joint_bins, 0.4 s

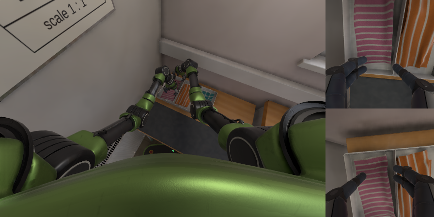R joints 0 32 60 33 -64 108, 735 -185 93, 19 -9 -98, -50 -87 -2, 57, tips 0 -38 146, 12 36 147, -12 36 147. L joints -26 32 61 39 -91 85, 586 -97 94, 8 -3 -100, -50 -87 -1, 55, tips 0 37 146, 12 -36 147, -12 -36 147. Torso joints 698. Base. Head -3 66. Camera 95 -4 877, 40 -2 -91, -5 -100 0

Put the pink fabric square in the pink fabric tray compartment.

128 128 129 128 128 129 146 128 128 128 128 128 128 128 128 128 128 128 128 128 128 128 146 128 128 128 128 128 128 128 128 128 128 128 128 128 128 128
